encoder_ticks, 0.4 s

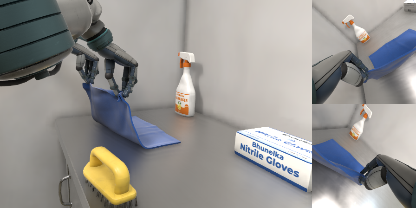R joints 111 4 94 81 47 98 -145, 524 164 161, 0 1 -100, 97 25 0, 1, tips 17 42 122, 21 62 123, 3 55 124, -12 52 120, -27 54 107. L joints 166 -15 -45 115 68 -49 -45, 465 413 162, -1 0 -100, -97 -26 1, 0, tips 16 -44 120, 21 -58 122, 5 -55 121, -12 -52 120, -27 -54 107. Torso joints 734. Camera 378 -497 276, 35 91 -21, 94 -35 3
3312,2093,3118,2970,2583,3166,399,1,17,42,122,21,62,123,3,55,124,-12,52,120,-27,54,107,3938,1872,1531,3357,2824,1490,1540,0,16,-44,120,21,-58,122,5,-55,121,-12,-52,120,-27,-54,107,734

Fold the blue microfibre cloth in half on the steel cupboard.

3282,2085,3087,2937,2557,3145,433,0,16,51,118,21,59,122,4,50,121,-12,53,120,-27,54,107,3822,1943,1581,3229,2857,1527,1512,0,16,-47,119,21,-55,121,4,-54,121,-12,-52,120,-27,-54,107,735
